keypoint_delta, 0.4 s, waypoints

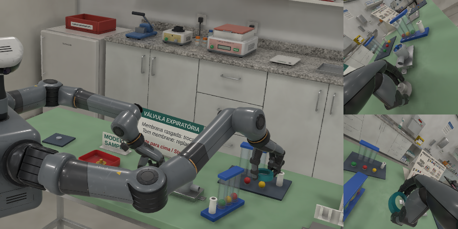R 326 670 1337, 1 100 0, 83 0 56, 49, tips 16 12 123, 26 78 125, 6 78 125, -14 42 57. L -16 831 1564, 1 100 0, -100 0 -9, 33, tips 17 -22 123, 26 -72 125, 6 -72 125, -13 -40 67. Base. Camera 859, 2 35 94, 100 -7 0

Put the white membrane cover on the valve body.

R500500500512499509488500493t502530494i499484497m500485496r500499501 L500500500510501501491501500t500496500i500506500m500506500r500500500 B500500500
